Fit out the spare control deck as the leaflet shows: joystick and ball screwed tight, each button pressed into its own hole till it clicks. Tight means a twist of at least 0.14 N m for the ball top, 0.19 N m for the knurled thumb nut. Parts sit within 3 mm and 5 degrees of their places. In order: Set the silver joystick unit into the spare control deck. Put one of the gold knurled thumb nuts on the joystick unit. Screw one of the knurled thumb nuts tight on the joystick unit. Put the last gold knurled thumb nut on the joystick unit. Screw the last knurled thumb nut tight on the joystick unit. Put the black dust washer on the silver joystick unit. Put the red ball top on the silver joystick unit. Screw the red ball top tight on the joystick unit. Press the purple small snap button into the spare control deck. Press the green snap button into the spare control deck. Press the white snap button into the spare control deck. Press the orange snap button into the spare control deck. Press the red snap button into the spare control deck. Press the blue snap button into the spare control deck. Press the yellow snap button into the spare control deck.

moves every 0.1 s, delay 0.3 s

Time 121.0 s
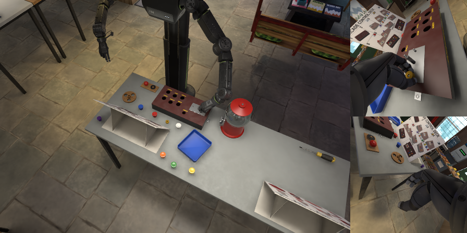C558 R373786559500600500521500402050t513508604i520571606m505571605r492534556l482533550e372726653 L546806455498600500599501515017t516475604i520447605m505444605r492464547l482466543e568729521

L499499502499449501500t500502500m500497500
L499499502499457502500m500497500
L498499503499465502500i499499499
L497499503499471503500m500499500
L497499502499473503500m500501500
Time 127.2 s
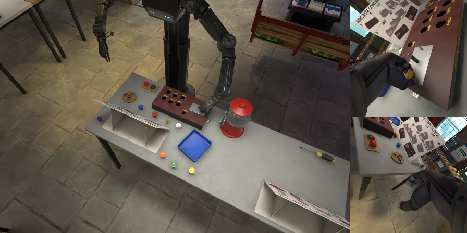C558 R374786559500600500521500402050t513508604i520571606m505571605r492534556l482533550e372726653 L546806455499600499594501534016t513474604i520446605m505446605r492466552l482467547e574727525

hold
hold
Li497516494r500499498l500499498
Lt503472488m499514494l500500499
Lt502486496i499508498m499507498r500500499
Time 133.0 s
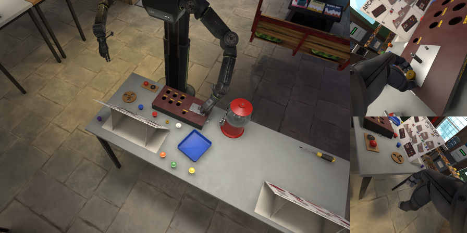C558 R374786559500600500521500402050t513508604i520571606m505571605r492534556l482533550e372726653 L546806455501600500578499562027t513480604i520441605m506441605r492467555l482467550e579722528

L498499503499474502500t500501501
L499499502499472501500
L500500500499460500500
L502500499499447499500
L503500498499435499500i499501499e483547518
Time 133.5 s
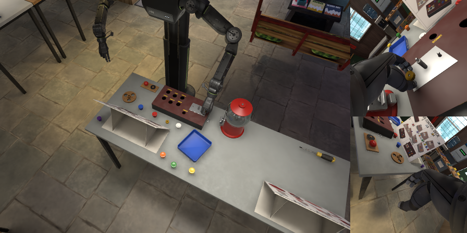C558 R373786558500600500521500402050t513508604i520571606m505571605r492534556l482533550e372726653 L545806455499600500543501590027t513481604i520440606m506441605r492466555l482467550e582715527

L504499498498433499500t501496500i499504500
L504499499498451499500t501495499i499503500m500501500
L503499500498476499500t501490498i500505499m499504499r500500498l500500498
L502500501499511499500t502486496i499507498m499507498l501500498
L502500501500538499500t502486496i499507498m500507498r500500497l501500498
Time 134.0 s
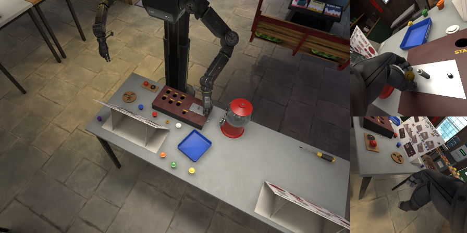C558 R373786559500600500521500402050t513508604i520571606m505571605r492534556l482533550e372726653 L544806455500600500480500598028t512481605i520441605m506440605r492466555l482467550e579729534

L501500502500557500500t501486496l501500498
L501500502501564500500m500504499r500500498
L501499501500556501500r500500498l500500498
L502499500499544501500t500489497m500506498r500500498l500500498
L503499500498532501500r500500498
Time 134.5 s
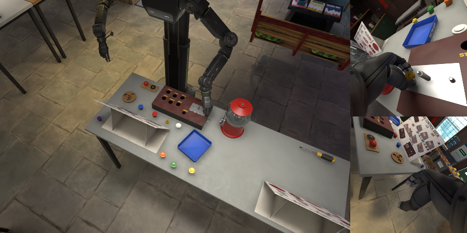C558 R373786559500600500521500402050t513508604i520571606m505571605r492534556l482533550e372726653 L545806455501600499489501599018t514476604i519445605m505445604r492467553l483467548e580728534

L504499499498527500500i500505499r500500498l500500498
L504499498499524500500
L503499498499528500500
L502499499499539500500t498489497r500499499l500499499
L501498499499550501500
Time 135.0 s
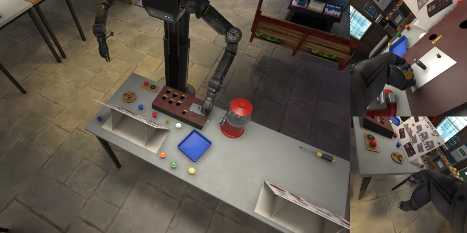C558 R373786559500600500521500402050t513508604i520571606m505571605r492534556l482533550e372726653 L545806456499600500548501588017t513475604i519446605m505444604r492467550l482467545e582715527

L501499499499560502500
L500499500500563503500
L499498501500549503500t496489497i499507498m500504499r500499499l500499499
hold
hold
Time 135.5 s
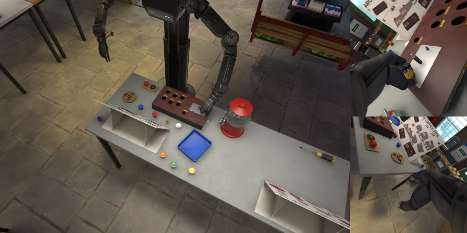C558 R373786559500600500521500402050t513508604i520571606m505571605r492534556l482533550e372726653 L546806455501600500585499553018t515475604i520445605m505445604r492466548l482466544e578722526

L499498501500505501500
Lr499499499
hold
hold
L499499501500498500500t500491498i499505499m500503499
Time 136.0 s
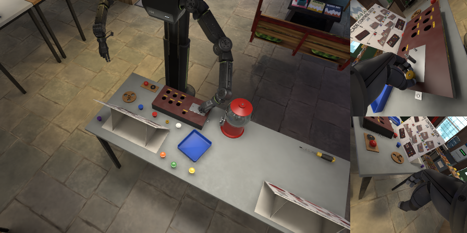C558 R374786559500600500521500402050t513508604i520571606m505571605r492534556l482533550e372726653 L546806455499600500599501514018t512475604i520445605m505444605r492465548l482465543e568728520

L500499501500492500500t500497499i500501499m500501499
L500499501500475500500t500501500i500499500m500499500
L500499501500457500500i500498500m500498500
L500499501499447500500t500501500i500498500m500498500
L500499502499445500500t500502500i500498500m500497500
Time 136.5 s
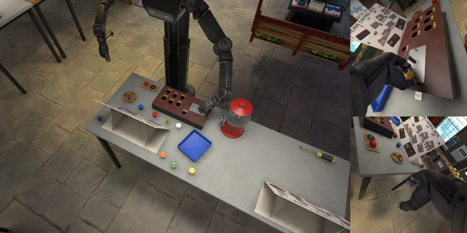C558 R374786559500600500521500402050t513508604i520571606m505571605r492534556l482533550e372726653 L546806455498600500599502517019t512477604i520445605m505444604r491464547l482465543e568728520

L499499502499449501500i500498500m500499500e522465502
L499499503499458502500
L498499503499466502500t502501500
L498499503499472503500
L498499503499474502500e505504509
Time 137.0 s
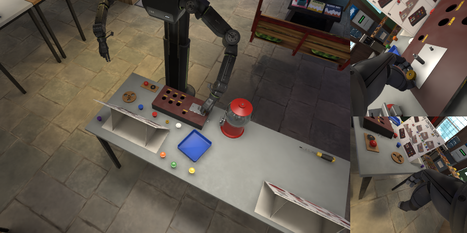C558 R374786559500600500521500402050t513508604i520571606m505571605r492534556l482533550e372726653 L546806455501600500568499574025t511479604i521442605m505442604r491464547l482465543e580720527

L499499502499475502500
L500499501499468500500
L501499499499454500500
L502498498498441499500t501500500
L503498498498432499500
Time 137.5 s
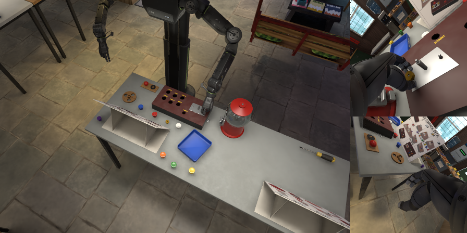C558 R374786559500600500521500402050t513508604i520571606m505571605r492534556l482533550e372726653 L545806456499600500536500593025t512479604i520441605m505442605r491464547l482465543e583715527

L504498499498441499500t501497500i499504500m500499500r500502509l501502508
L503498500498462499500
L502499501499494499500t500496500
L502500502499525499500t500501500i500504500
L502500502500549500500t500498500i501500500m500501500
